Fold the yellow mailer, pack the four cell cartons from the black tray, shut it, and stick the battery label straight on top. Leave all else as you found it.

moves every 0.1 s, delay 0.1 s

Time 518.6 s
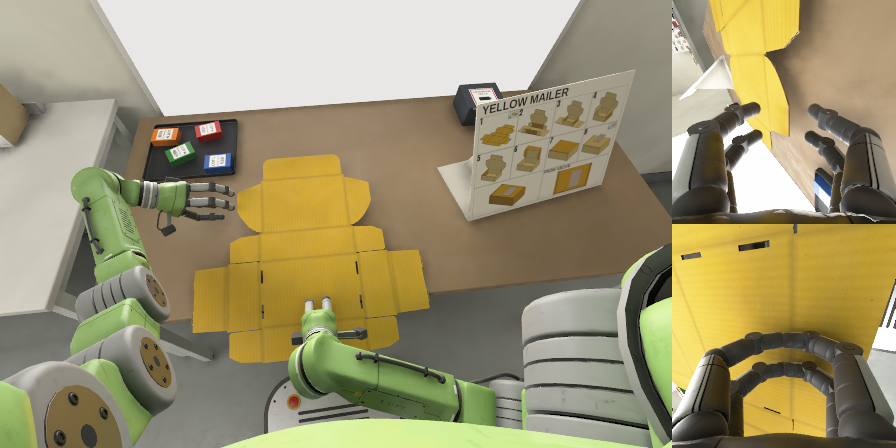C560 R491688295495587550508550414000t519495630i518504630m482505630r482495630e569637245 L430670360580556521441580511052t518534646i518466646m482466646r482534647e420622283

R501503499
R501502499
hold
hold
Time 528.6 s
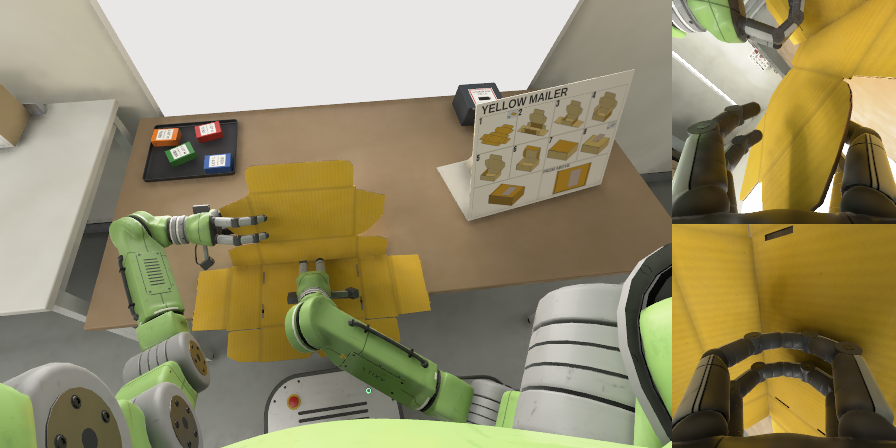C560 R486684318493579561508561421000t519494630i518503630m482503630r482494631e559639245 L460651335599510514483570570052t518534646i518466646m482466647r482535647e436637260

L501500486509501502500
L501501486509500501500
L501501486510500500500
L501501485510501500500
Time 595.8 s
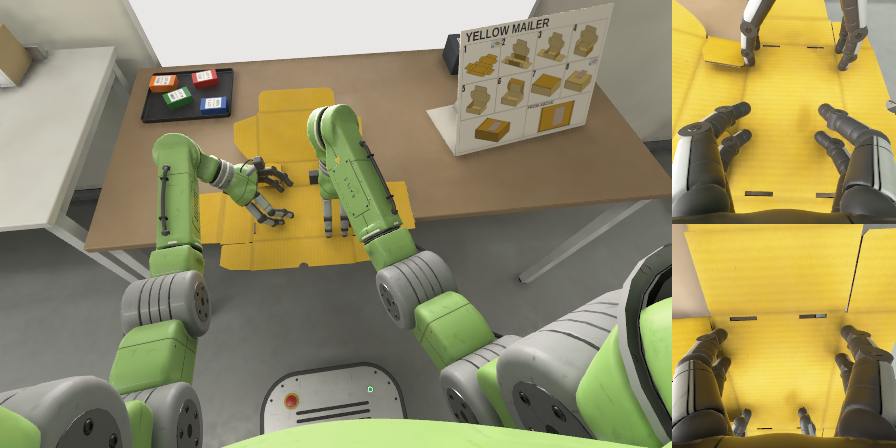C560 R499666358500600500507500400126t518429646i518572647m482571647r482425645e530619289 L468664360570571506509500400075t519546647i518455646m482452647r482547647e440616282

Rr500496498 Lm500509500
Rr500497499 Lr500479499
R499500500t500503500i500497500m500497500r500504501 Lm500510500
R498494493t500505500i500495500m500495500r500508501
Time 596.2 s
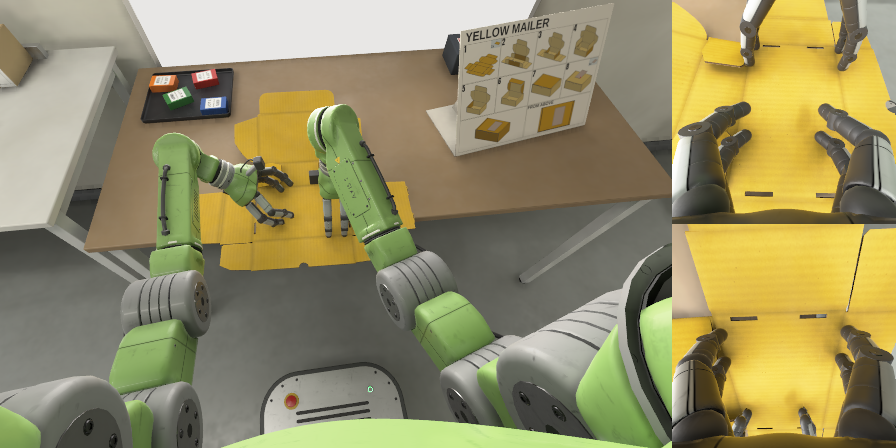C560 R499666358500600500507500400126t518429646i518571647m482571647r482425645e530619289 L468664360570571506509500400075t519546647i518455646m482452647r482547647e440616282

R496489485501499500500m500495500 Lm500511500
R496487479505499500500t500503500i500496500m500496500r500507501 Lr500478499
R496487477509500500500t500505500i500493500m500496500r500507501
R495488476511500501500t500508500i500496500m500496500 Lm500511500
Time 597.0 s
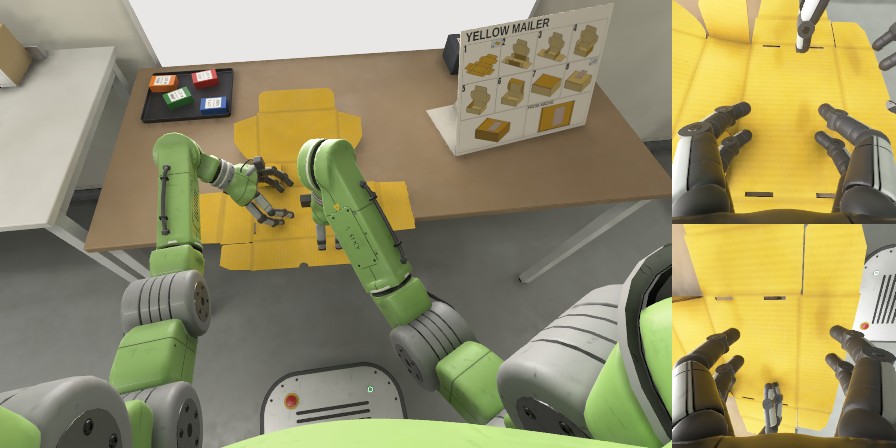C560 R495658341498597523507523403098t518444647i518558647m482557647r482443647e536625268 L468664360570571506508500400075t519546647i518455646m482453646r482546646e440616282

R495508466517500501500t500505500i500496500m500496500r500505500
R496509477514500501500t500506500i500496500m500496500 Lm500513501r500478499
R497511488511500501500t500506500i500496500m500495500r500505500
R498513493510499501500t500501500r500505500
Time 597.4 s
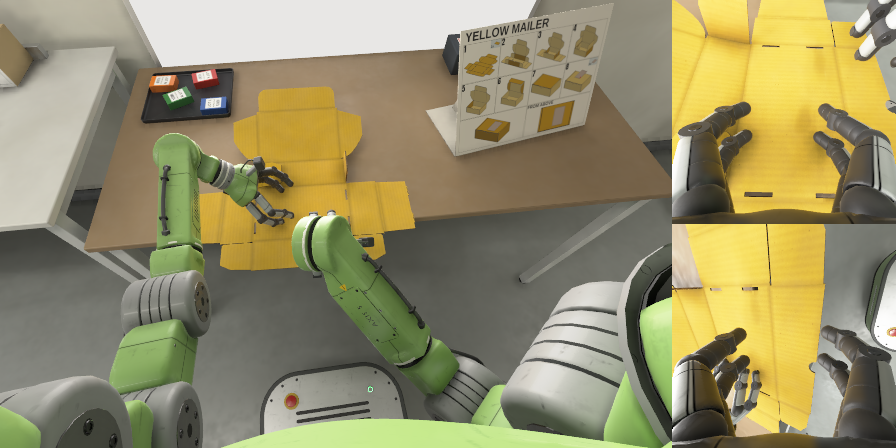C560 R493661328497587548506548413080t518453647i518548647m482548647r482450647e550633249 L468664360570571506508500400075t519546647i518455646m482453646r482545646e440616282

R499514494509499501500t500501500i500497500r500505500 Lm500513500
R499516498t500501500
R499517503502500500500t500499500i500498500m500498500
R499512505t500508500i500485499m500485499r500515499 Lr500479499
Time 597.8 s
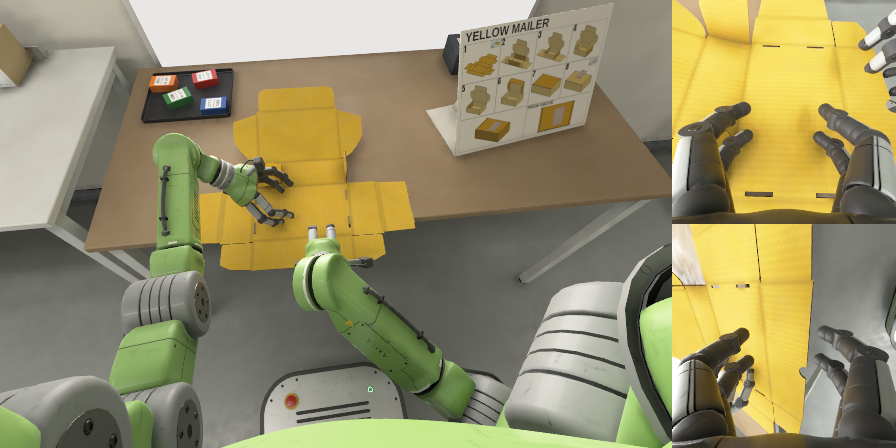C560 R493665325496582557506557418075t518454647i518545647m482545647r482455647e555634246 L468664360570571506508501400075t519546647i518455646m482454647r482545646e440616282

Rt500501500i500499500m500500499r500501500
Ri500503500m500504500 Lr500480500
Rm500507500
Rt500499500 L501515498
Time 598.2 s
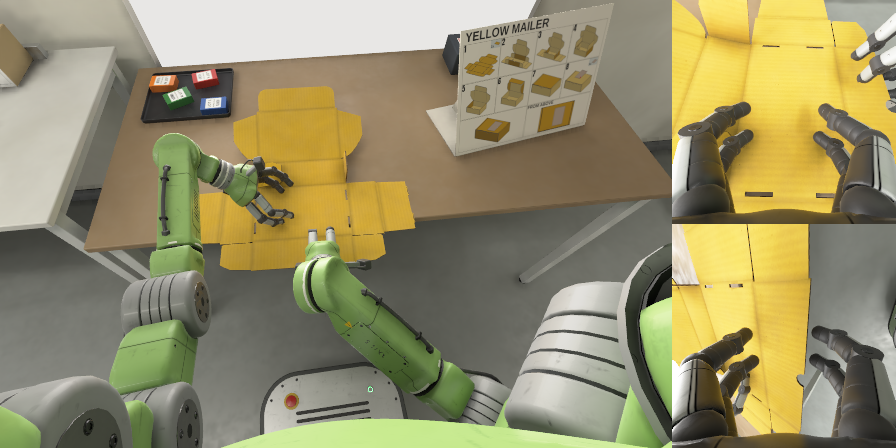C560 R493668326496582558506558419069t518457647i518541647m482541646r482459647e555635246 L468664360570571506508501400075t519546647i518455646m482455647r482545646e440616282

Rm500501500 L501511498
L501507498t500497500i500504500m500508500r500487500
L501506502t500495500i500505500m500506500r500493500
L501506506t500493500i500508500m500507500r500494500
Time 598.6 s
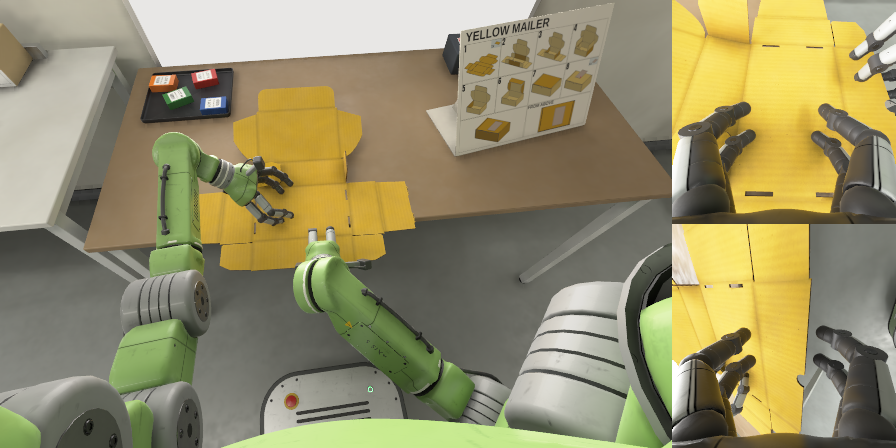C560 R493668326496582557506558419073t518456647i518544647m482544646r482456647e555635245 L468664360570571506508500400074t519545647i518455646m482458647r482541647e440616281

L500506507t500489500i500511500r500495500
L500505508t500488500i500507500m500507500r500490500
L501505508t500488500i500509500m500505500r500488500
L501505509t500488500i500512500m500506501r500488500
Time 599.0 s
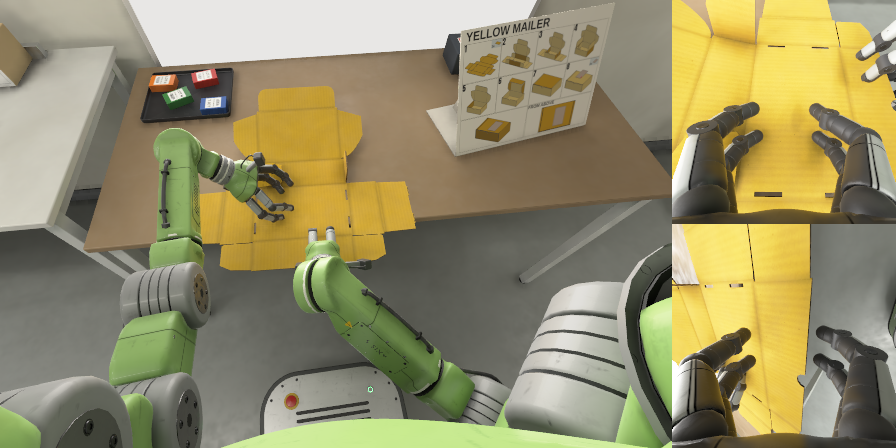C560 R493668326496582557506558419073t518456647i518544647m482544647r482456647e555635245 L468664363570571505508500400051t519533647i518466646m482468646r482542647e439615284

L500505508t500488500i500512500m500509501r500488500
R500501502 L500505507t500495500i500511500m500509501r500488500
R500503509 L500508504t500496500i500505500m500504501r500488500
R500504514 L500511501i500504500m500503500r500488500
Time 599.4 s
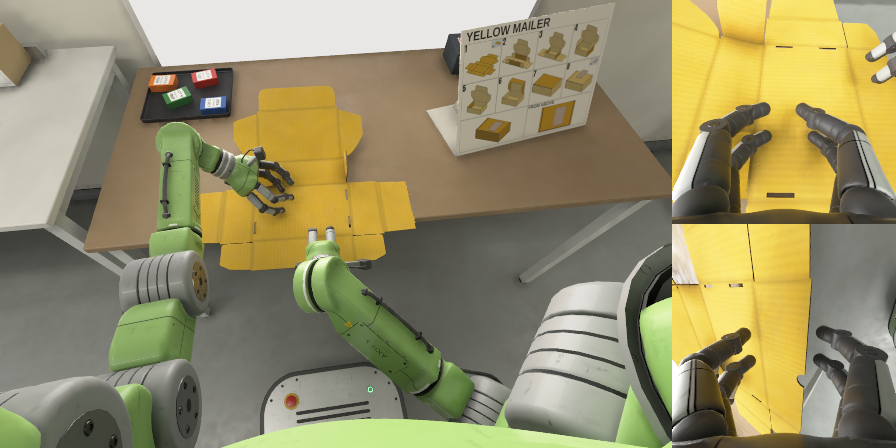C560 R493668326496582557506558418073t518456647i518544647m482544647r482456647e555635245 L468664366570571505508499400025t519520647i518478647m482479646r482537647e439613288

R500503510 L500513498
R500502504499500500500 L501515498
R500501501 L501516498
hold
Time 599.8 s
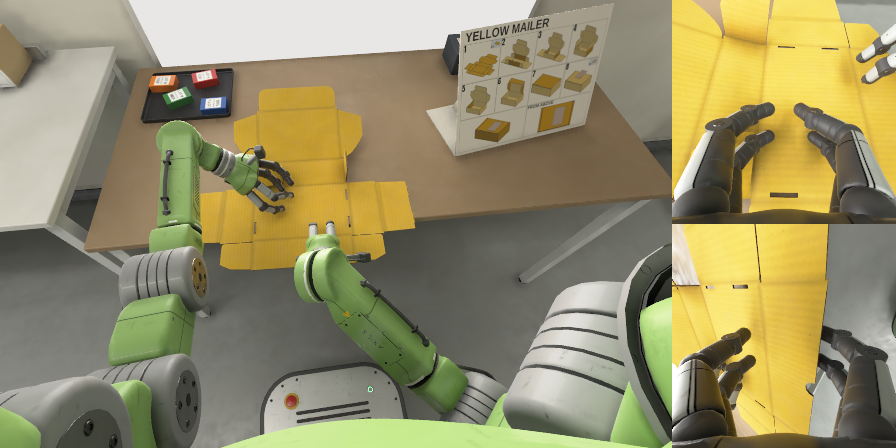C560 R493669330496582557506557418073t518456647i518544647m482544647r482456647e552635247 L467664368571571505508499400020t519518647i518482647m482481646r482538647e438613290

hold
Lt500499500i500501500r500494500
Lt500490496i500514495m500513495r500484497
Lt500480491i500529486m500528487r500467491
Lt500473484i500538475m500540475r500451481
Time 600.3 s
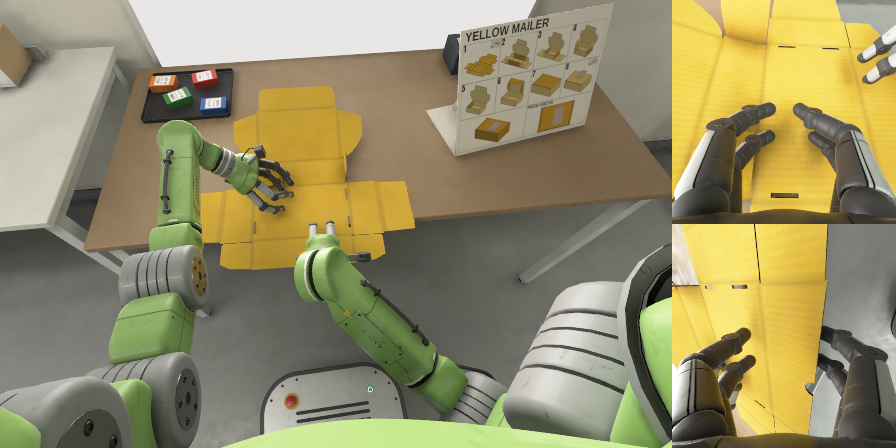C560 R493669330496582557506557418073t518456647i518544647m482544647r482456647e552635247 L467665368571571505508499400006t519512645i518490644m482488644r482538646e438612290

Lt500482489i500526483m500527483r500454483
Lt500511504i500485506m500475513r500496506
Lm500469514r500498508
Lm500465513r500500508
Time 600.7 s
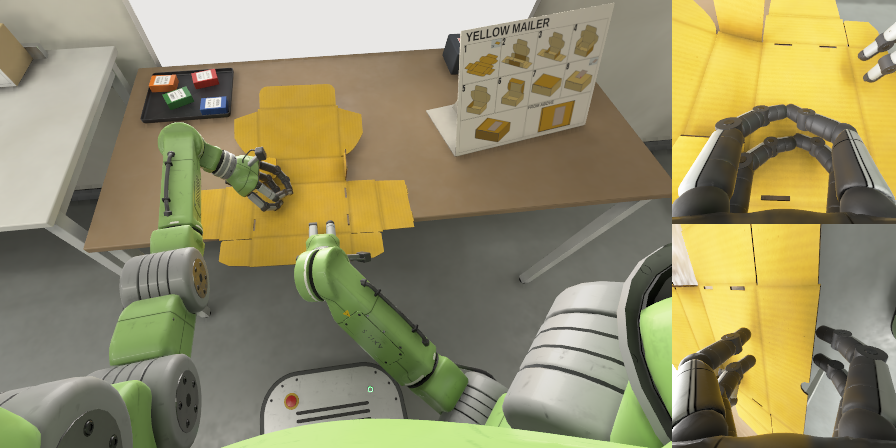C560 R493669330496582557506557418073t518456647i518544647m482544647r482456647e553635247 L467666367570571505508499400000t519508643i518496641m482505636r482517641e439613289

Lm500472507r500501507
Lm500476506r500503506
Lm500478505
Lr500505504
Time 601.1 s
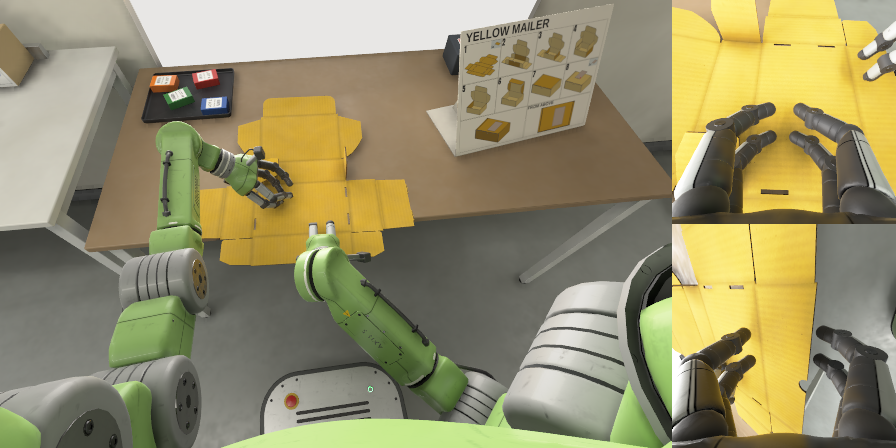C560 R493669331496582557506557418073t518456647i518544647m482544647r482456647e553635248 L467665368570571506508501400019t519518646i518482647m482482646r482515646e439613290

hold
R499501505 Lr500507504
R497501509500501500500
R497502514 Lm500483503r500508503
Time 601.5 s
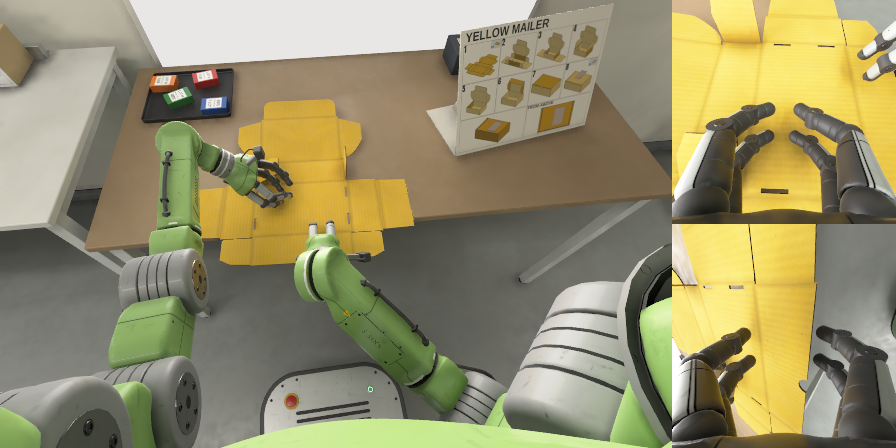C560 R493669331496582557506557418073t518456647i518544647m482544647r482456647e552635248 L467664368570571507508501400019t519518646i518482647m482481647r482514647e439613290

R498502517 Lm500484503r500509503
R500499514 Lr500510503
R500494508
R500490503 Lr500510504
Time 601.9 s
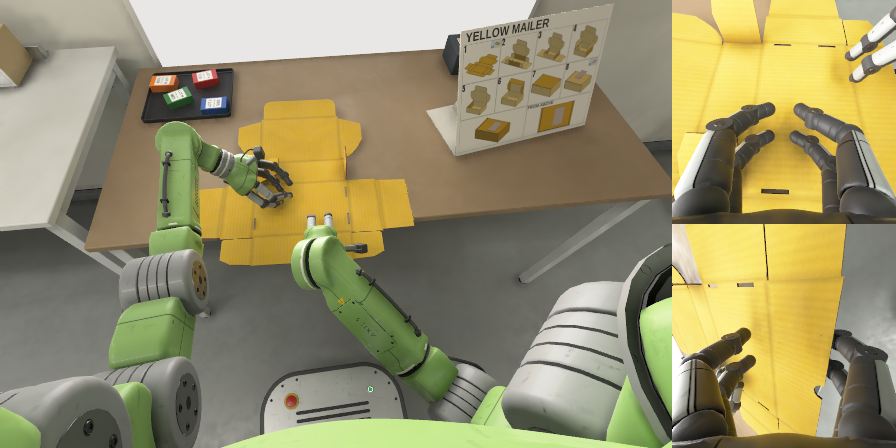C560 R492669336496582557505557418073t518456647i518544647m482544647r482456647e549636250 L467664368570571507509501400019t519518646i518482647m482481647r482515646e439613289

R500487502 Lm500484504r500511504
R500486502 Lr500512504
R501485503
R500484506i500498500 Lr500513504
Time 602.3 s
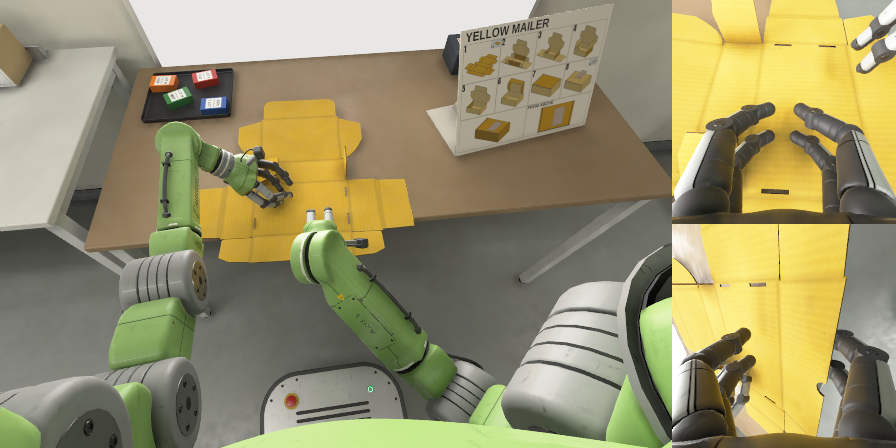C560 R492664336496582557505557418074t518456647i518546647m482545646r482456647e548635251 L467664368570571507509502400019t519518646i518482647m482482647r482515646e439613289

R499484508m500498500
R499483510i500497499 Lr500513504
R500483513m500497500e491492509 Lr500514504e501505501
R499484517i500495499m500495500
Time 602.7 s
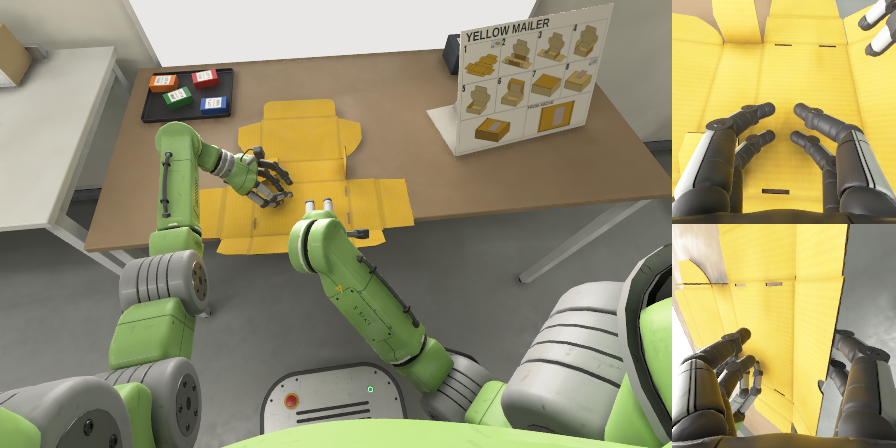C560 R491657339496582557506558418076t518456647i518548647m482547647r482456647e545633254 L467664368570571508509502400019t519518646i518482647m482482647r482516646e439614289

R498485519i500494500 Lr500515504
R498488519i500493500m500493500 Lm500484503
R498491521i500492500m500492500 Lr500516504
R498494523i500491500
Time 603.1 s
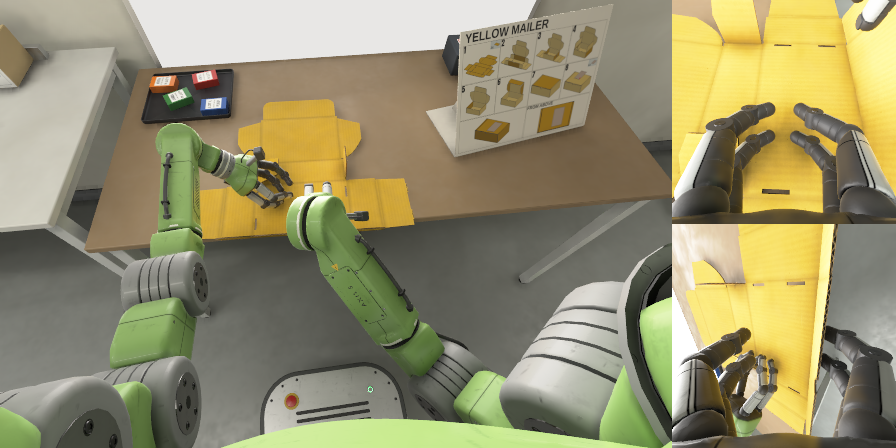C560 R491652346496582557506557418076t518456647i518548646m482548647r482456647e540631259 L467665368570571508509502400019t519518646i518482647m482482647r482516646e439614289

R498497524i500491500m500491500 Lr500517504
R498503523498500500500i500491500m500491500
R499508522495500500500i500491500m500491500 Lr500518504
R500508517
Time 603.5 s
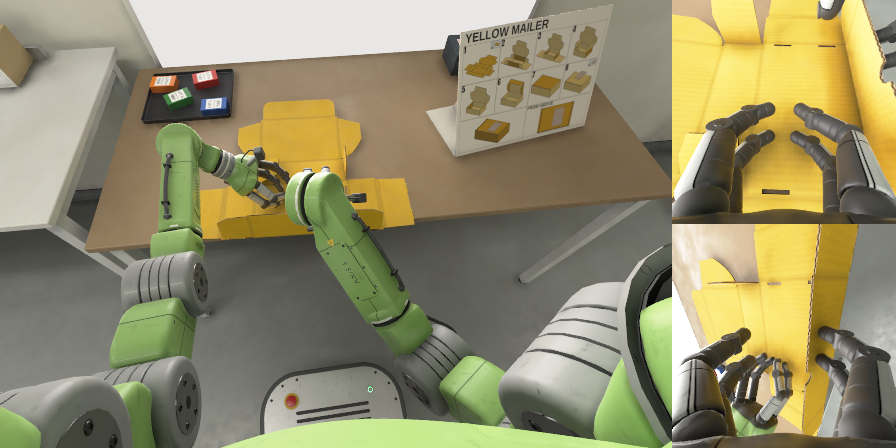C560 R490651353496583556506556417074t518456647i518545646m482546647r482456647e537630264 L467665368570571508509502400019t519518646i518482647m482482647r482516646e439615289

R501505509498500500500m500492499 Lr500519504
hold
Ri500496500 Lm500485504r500519504
Ri500497500m500497500 Lr500520505
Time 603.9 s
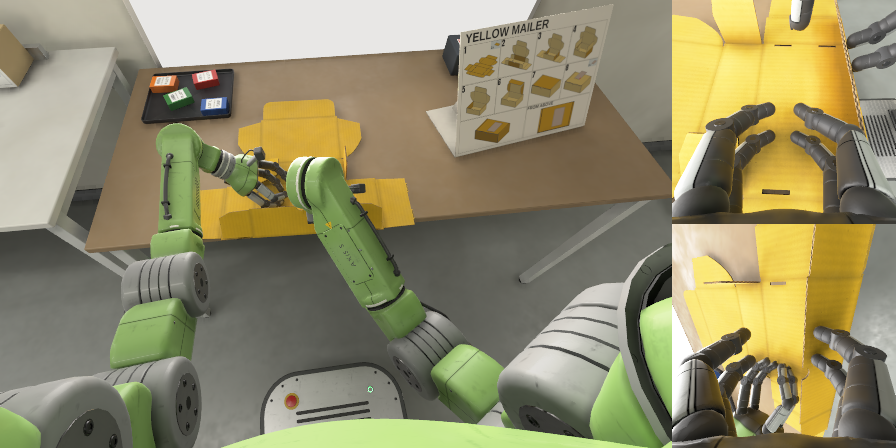C560 R490652357496585552506553415070t518456647i518541646m482540646r482456647e535629268 L467665368570571508509503400019t519518646i518482647m482482646r482516646e439615288

R501505505499500500500i500498500m500498500 L503515497494502499500
R501508510497500500500i500499500m500499501 L503514498488502499500r500520505
R501511514495500499500m500500501 L503514500484501499500r500520504
R501514516494500499500i500499500m500500501 L503514501482501498500m500485503r500513502
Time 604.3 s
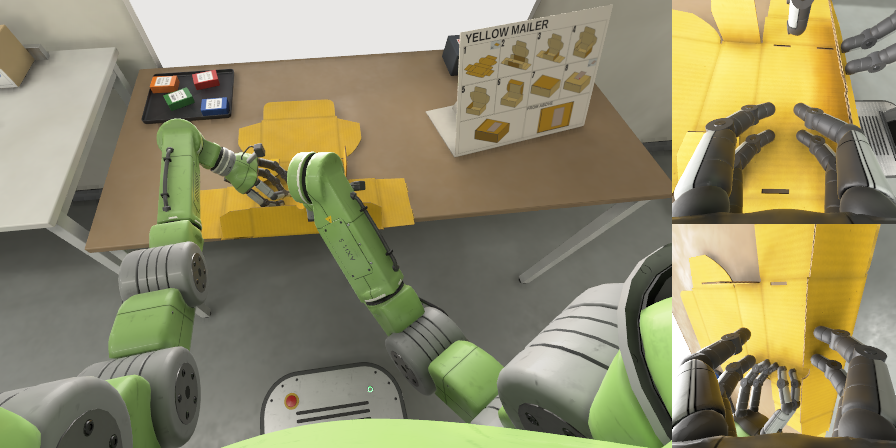C560 R490653359496586550506550414070t518456647i518541646m482541646r482456647e534629270 L467665369570571503509495401019t519518646i518482647m482482647r482529650e438612292

R502516514493500499500i500500501m500500501 L503514499485501498500r500493498
R502517512494500499500 Lr500485497
R502519510497500499500m500498501 Lr500485497
R501520509 Lr500491498
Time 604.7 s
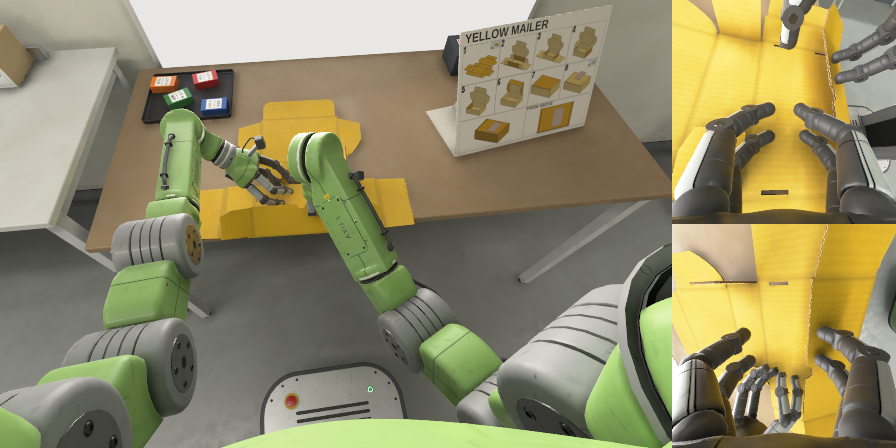C560 R490656363496591541506541409074t518456647i518545646m482545646r482456647e531626278 L467665370571570494509483402019t519518646i518482647m482481646r482523648e437606300

R501519508 Lr500495499
Rm500496501 L502515497
R502519506m500495501 Lm500488504
Ri500494502m500494502
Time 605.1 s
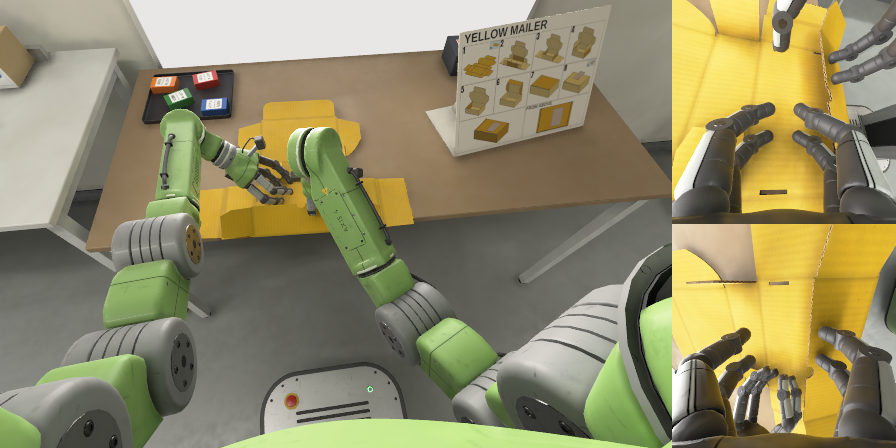C560 R489656364497592540506540408075t518456647i518546646m482546646r482456647e530626280 L467665370571570494509483402019t519518646i518482647m482480646r482518647e437606301

Lm500488505
R502515504i500493502m500494502 Lm500488505
R502510500m500493502 Lm500489505
R502505497
R502500494
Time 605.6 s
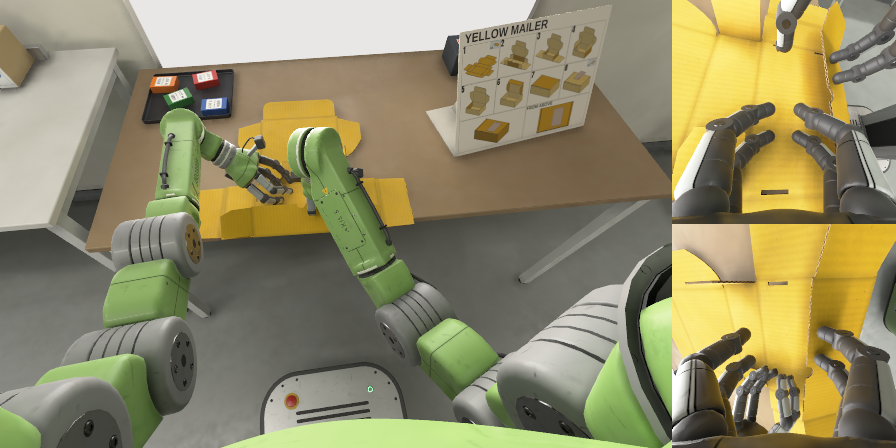C560 R490656363497592539506540408073t518456647i518544647m482545647r482456647e530626279 L467664370571570494509483402019t519518646i518482647m482482646r482518647e437606301

R502496489m500496500 L503514494496501500500
R503494483m500497500 Lm500484505
R503496478i500499500 L503515492500501500500
R503499476i500501500m500502500 L503515491506501500500m500483505
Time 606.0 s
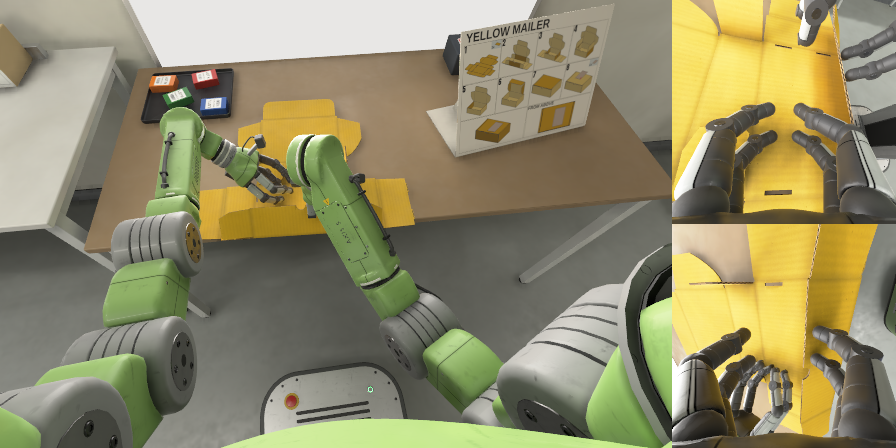C560 R491653357497591542506542409069t518456647i518540648m482540647r482456647e532626273 L467664369571570494508482402019t519518646i518482647m482485646r482518647e437605300

R502503475m500503499 L503516490510500501500m500482506
R501505476i500502499m500503499 L502516490511500501500m500481506
R504501476496500500500i500502499m500503499 L502516491507501500500
R510493476491500499500i500503499m500502500 Lm500481505
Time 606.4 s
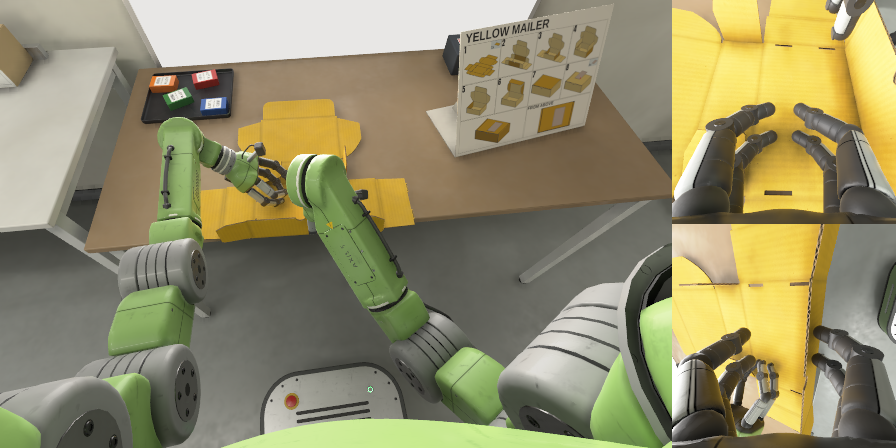C560 R491653348497590543506543410070t518456647i518541647m482542647r482456647e536628266 L467665369570571505509499400019t519518646i518482647m482484646r482517647e438612291

R516490475489500499500 Lm500482505r500502501
R521493472490500499500 Lr500503501
R524496471490500499500 Lr500503501
R525496471490500499500 Lm500481504r500503501
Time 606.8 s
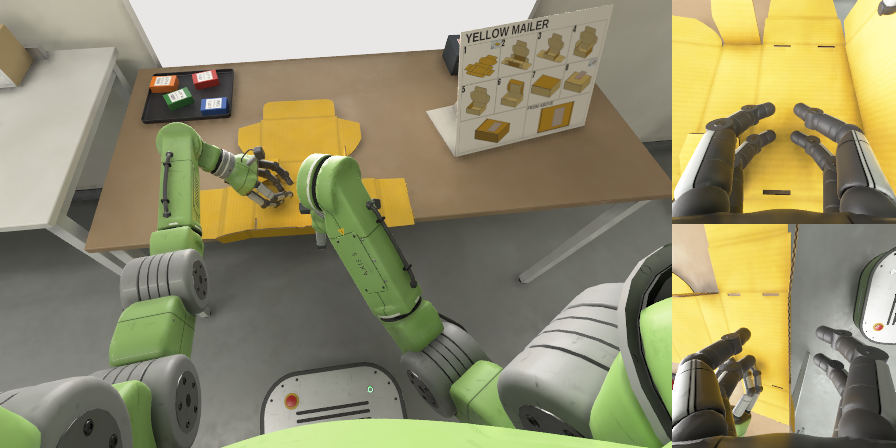C560 R499649334497595530507531405073t518456647i518544646m482544647r482456647e541624260 L467665368570571507508502400019t519518646i518482647m482483647r482516646e439614289

R527501474491500499500 Lr500504501
R531508478492500499500
R533514482492500498500 Lr500505502
R533515484493500499500
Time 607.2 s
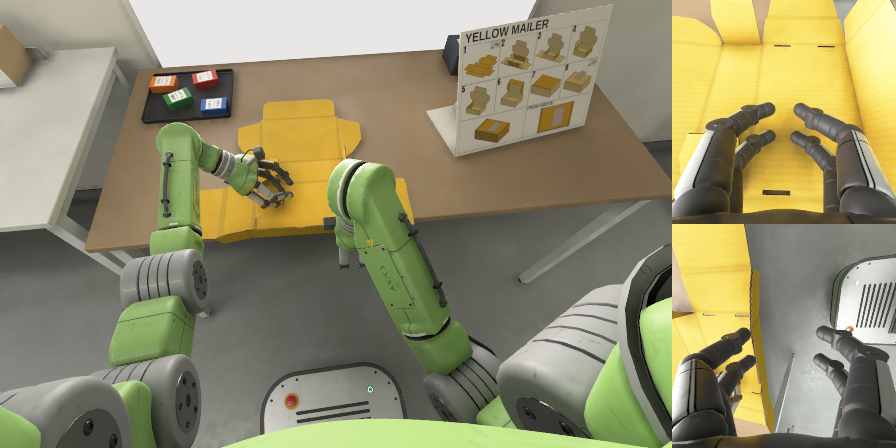C560 R509649325498598521507521402073t518456647i518544646m482544647r482456647e546622253 L467665368570571507508502400019t519518646i518482647m482483646r482516646e438614289

R530519489495500499500
R526524495497500499500 Lr500506502
R523528500
R523528502 Lm500481505r500507503
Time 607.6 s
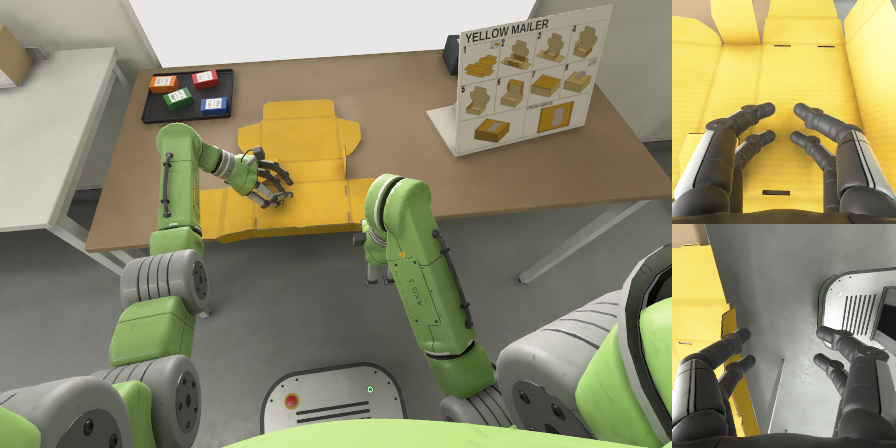C560 R521656319498599514507514401073t518456647i518544646m482544647r482456647e550624245 L467665368570571508509502400019t519518646i518482647m482482646r482516646e438614289

R517521502
R508510501 Lr500508503
hold
Lm500480504r500509503
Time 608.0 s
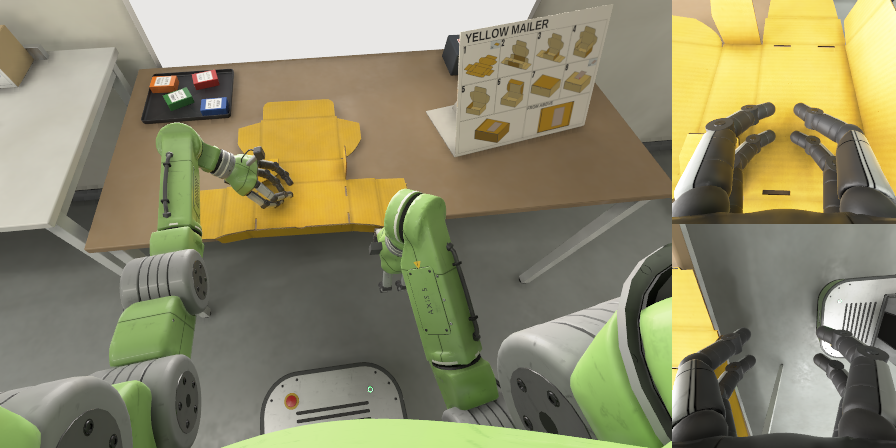C560 R528665319499599514507514401073t518456647i518544646m482544647r482456647e550627241 L467665368570571507508502400019t519518646i518482647m482482647r482516646e438614289

Ri500501500m500501500r500499500
R499502506t500499500
R499505512 Lr500510503
R499506517t500498500i500502500m500502500r500498500 Lr500511504
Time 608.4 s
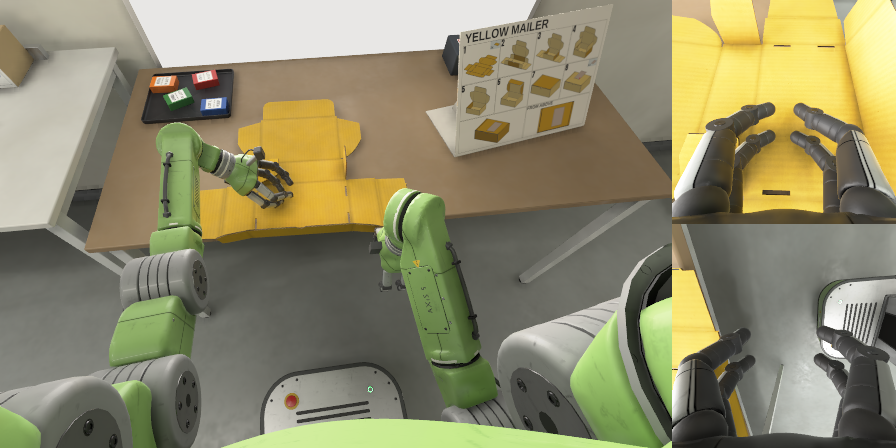C560 R528665321499599514507514401074t518455647i518545646m482545647r482456647e550627243 L467665368570571507508502400019t519518646i518482647m482482646r482516646e438614289

R499506519t500499500i500501500m500501500r500499500
R498505521t500495500i500505500m500505500r500495500
R498504522t500499500i500501500m500501500r500499500 Lr500512504
R496502523499500500500t500495500i500505500m500505500r500493500
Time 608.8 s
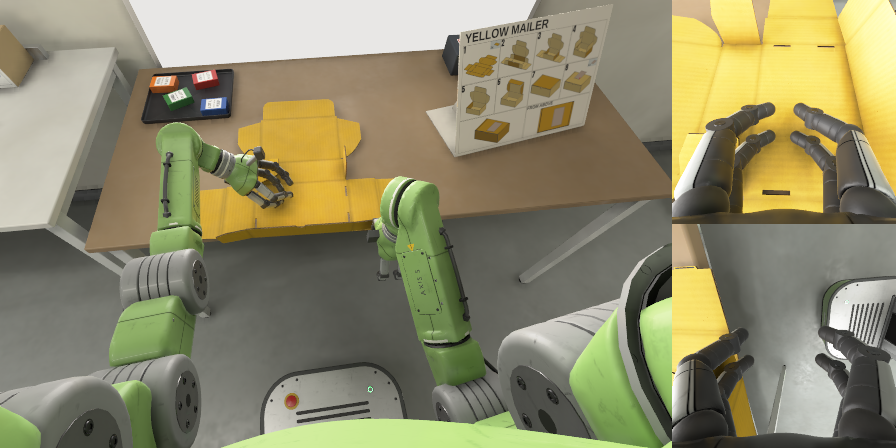C560 R528667328499599514507514401080t518452647i518547646m482548647r482453647e548628248 L467665368570571507508502400019t519518646i518482647m482482647r482516646e438614289

R494501523497500500500i500501500m500501500r500496500 Lr500513504
R491499522496500500500t500495500i500506500m500506500r500490499
R487499521495500499500t500496500i500503500m500502500r500492499 Lr500514504
R483497517495500499500t500497500i500505500m500505500r500489499
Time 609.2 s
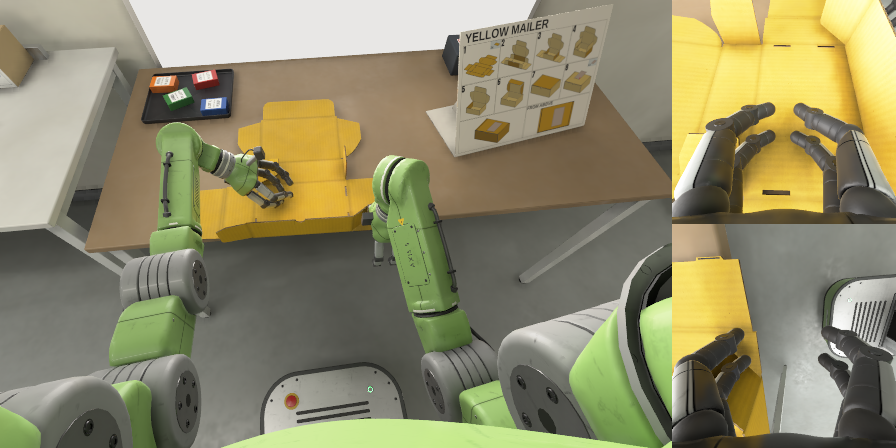C560 R525667336499600509507509401088t518447647i518551647m482551647r482449647e545627259 L467665368570571507508502400019t519518646i518482647m482482647r482516646e438614289

R482496513495500500500t500494500i500508500m500508500r500487499 Lm500480504r500515504
R481496510495500500500i500507500r500488499
R480496508496500500500t500498500i500499500m500500499r500496499 Lm500479504r500515505
R478497505497500500500i500499500m500499500r500498499 Lr500516505
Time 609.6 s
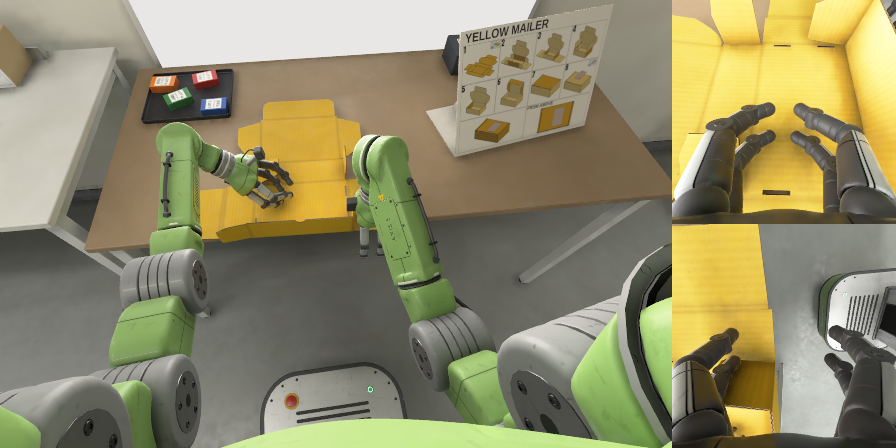C560 R517665341500600502507502400101t518441647i518559647m482559647r482436646e541624269 L467665368570571507508502400019t519518646i518482647m482483646r482516646e438614289

R477498502t500503500m500500499r500497500
R477498500t500506500i500496500m500496500r500505501 Lr500517505
R478497499t500504500i500495500m500495500r500508501 L503515496498500500500
R482498499t500508500m500494501r500513501 Lr500518505
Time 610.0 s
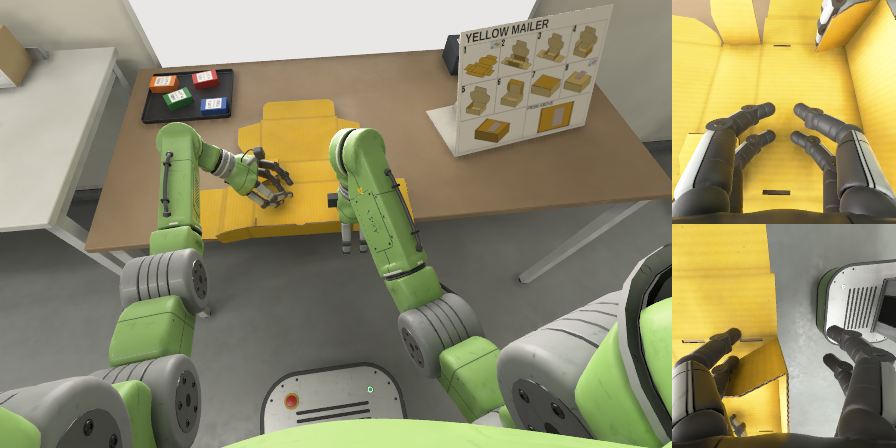C560 R508664341500600500507500400093t518446647i518555647m482555646r482438646e538622274 L467665368570571507508502400019t519518646i518482647m482482647r482516646e438614289

R488499501t500507500i500495500m500494500r500499500
R492500502t500506500i500490499m500490498 Lr500519505
R493501503t500504500i500489495m500490495
R494502503t500505498i500488490m500487489
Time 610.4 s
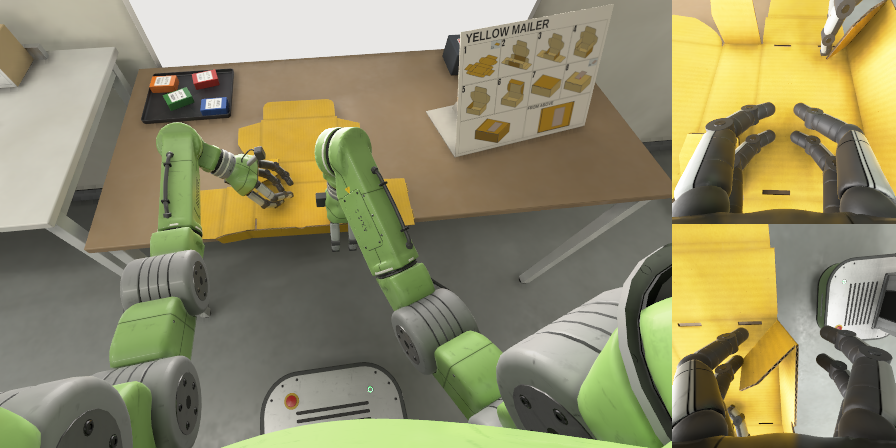C560 R503663341500600500507500400077t518453647i518546646m482545646r482440647e536622275 L467665368570571508509502400019t519518646i518482647m482482647r482516646e439614289

R496502502t500506495i500494493m500494493 Lr500520505
R497502502t500506493i500492489m500492489
R497503503t500506492i500495493m500496493 Lr500521505
R497503503t500510489i500491494m500491495 Lm500479504
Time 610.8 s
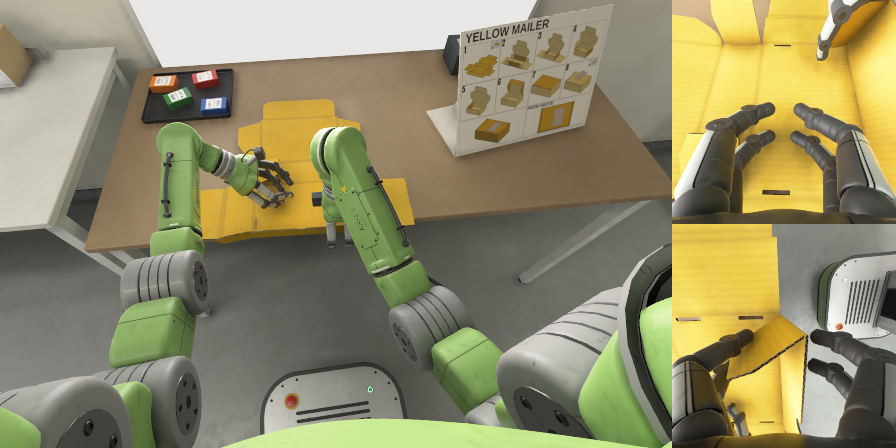C560 R501664342500600500507500400055t518462639i518532633m482532632r482438646e534622276 L467665368570571508509502400019t519518646i518482647m482482647r482516646e439614289

R497503502t500510491i500489498m500489498 Lr500522505
R498503502t500506497i500490499m500489499
R500502503t500495507i500488500m500488500 Lr500523505
Rt500494508i500499499m500499499r500507501
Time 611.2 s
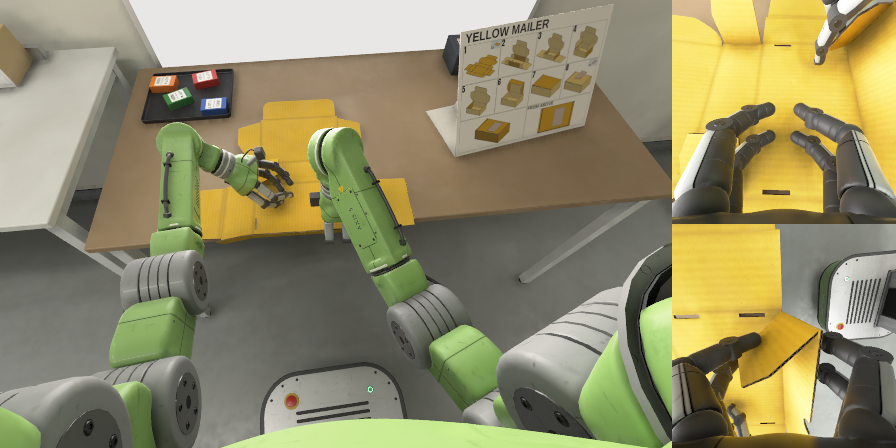C560 R500665342500600500507500400037t518468635i518521631m482521631r482438646e534622277 L467665368570571508509502400019t519518646i518482647m482482647r482516646e439614289

Rt500502503i500497497m500497497r500516502 Lm500478504
Rt500512498i500493495m500496496r500523502 Lr500524505
Rt500509498m500492496r500519501
Rt500506497i500489496m500488496r500516498
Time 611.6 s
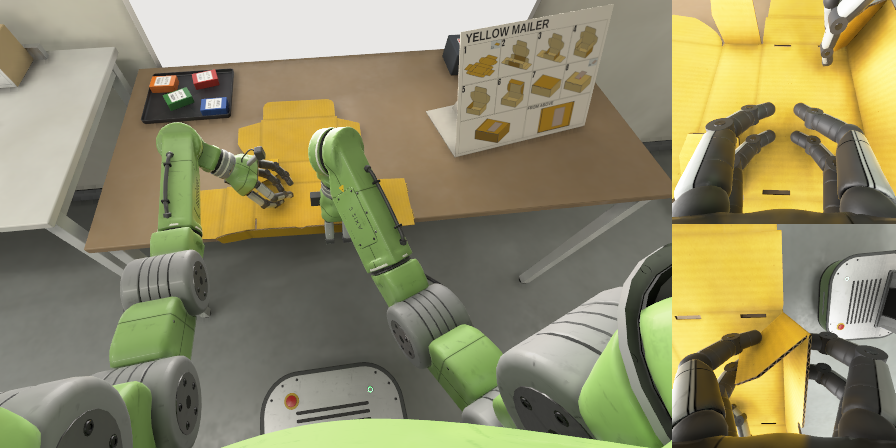C560 R500665343500600500507500400030t519472638i518517628m482518628r482456648e534622277 L467665368570571508509502400019t519518646i518482647m482482647r482516646e439614289

Rt500505492i500489497m500489497 Lr500525505
R500499502t500506489r500506498
Lr500526505
Rt500506495
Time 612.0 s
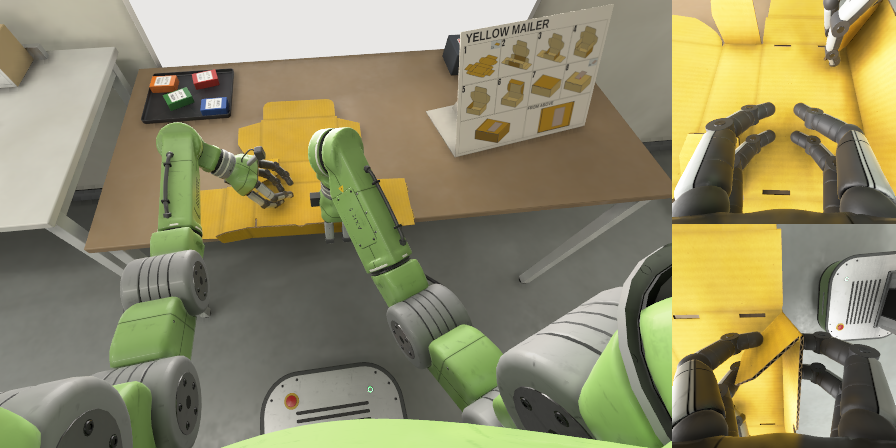C560 R500665342500600500508500400026t519472632i518513628m482513628r482462647e534622277 L467665368570571508509502400019t519518646i518482647m482482647r482516646e439614289

Rt500506498 L502514496
L503510497r500527505
L504505498
R500499502 L505500499r500525505
R500499500t499505499i500493496m500493497 L505496498t500503500i500497500m500482501r500522502
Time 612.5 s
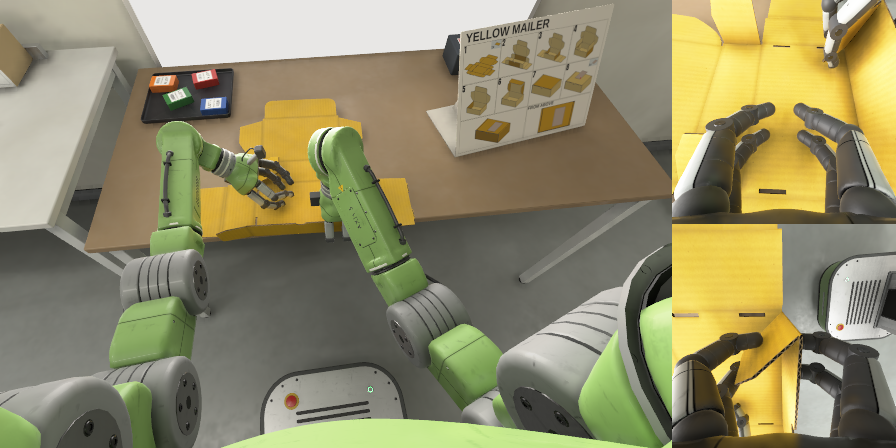C560 R500665342500600500508500400025t519472631i518513628m482512628r482462647e534622277 L468664368570571507509501400019t519518646i518482647m482472650r482529649e439613288

R501499497500500500500 L507496495500501501500m500490499r500512500
R502499494 L509497492t500504500i500495500m500506498r500497498
R502499492t500504499i500493497m500499499 L511498490500500502500t500505500i500495500m500513497r500489497
R502499492500500501500 L511499490500500502500t500507500i500494500m500498497r500514497
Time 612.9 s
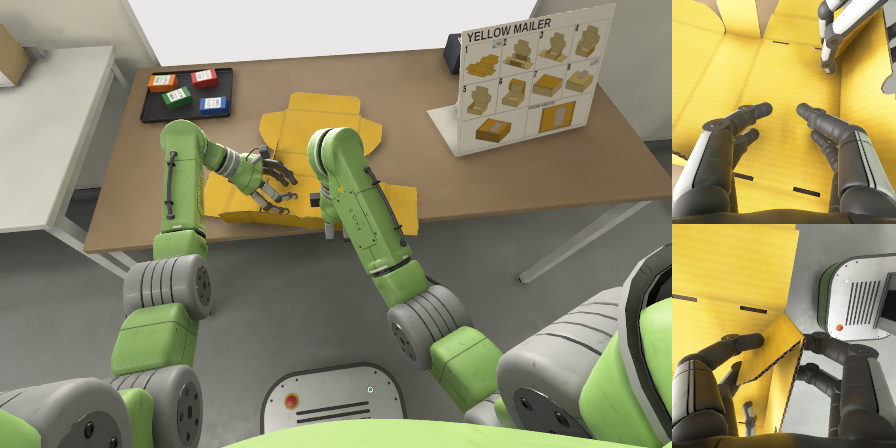C560 R500665341501600500509500400023t518473631i518512627m482506625r482464646e534622275 L471663365569572506508500400027t519522646i518478647m482464649r482540650e441614285

R502500493500499501500t500501499i500497499m500503502r500496500 L511499490500500503500t500507500i500493500m500504498r500492497
R502500494 L511500489500500503500m500502499
R502500494500499500500t500502499i500496498m500501501r500499500 L511500487499500503500t500507500i500492500m500500499r500490498
R502500494t500502500i500497499m500501501r500499500 L510500487499500503500m500497500
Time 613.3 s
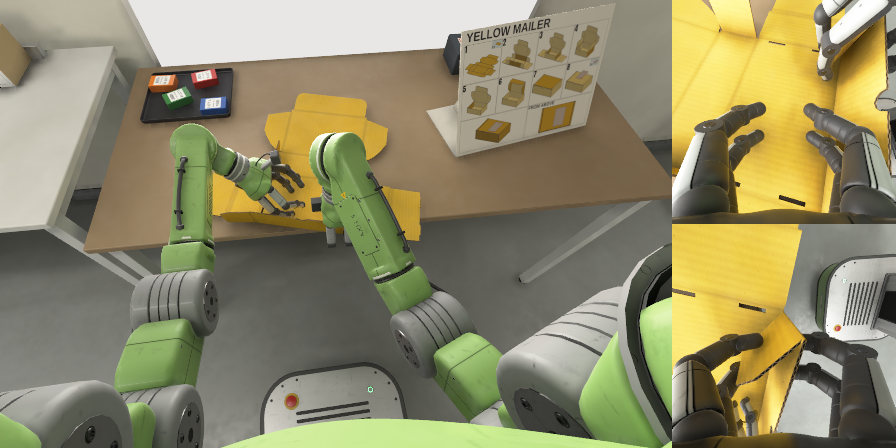C560 R501665338500600500510500400023t518472630i518511627m482509627r482462647e535622273 L475663361566575506509500400042t519529646i518471647m482469647r482534647e443615281

Rm500501500 L506500492m500497500
L503500497500501501500
R500500499
hold
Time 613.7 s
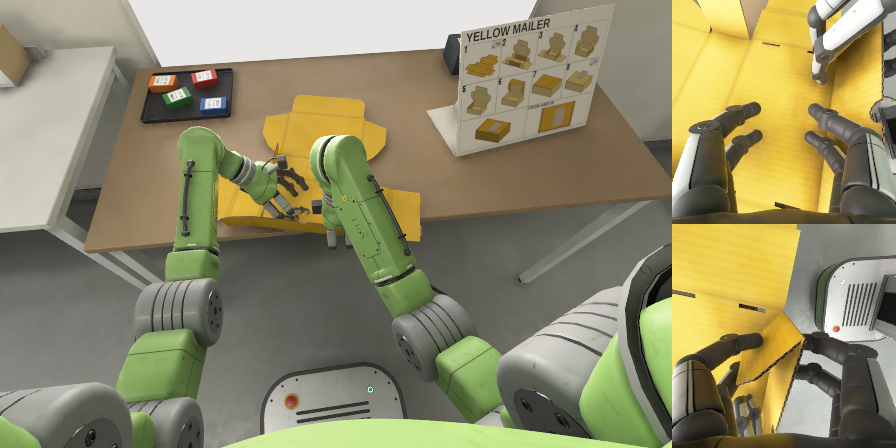C560 R501665337501600500510500401024t519472631i518511627m482509627r482462647e536623272 L477663358564577505508500400052t519534646i518466647m482466646r482534646e445616278

Ri500496497
hold
R501499498 L501499497
R501498497 L501498496
hold
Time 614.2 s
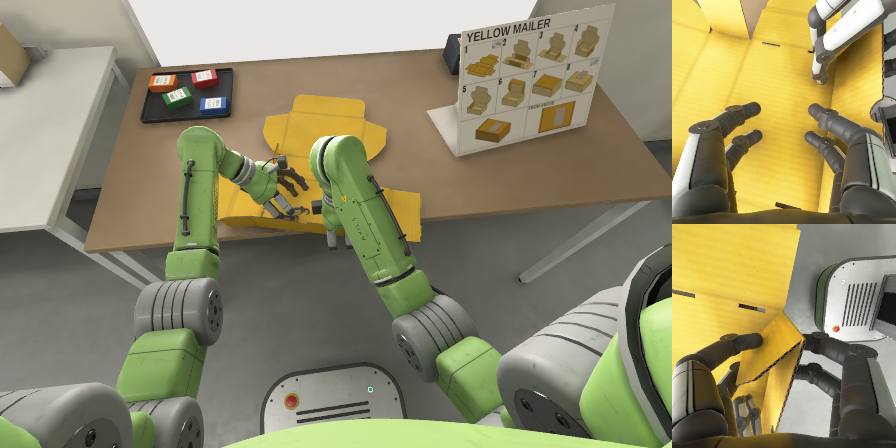C560 R502665337501600500510500401023t519472631i518511627m482510627r482462647e536623271 L477663358564577505508500400052t519534646i518466647m482466646r482534646e445616277

hold
hold
L499502505
L498504509
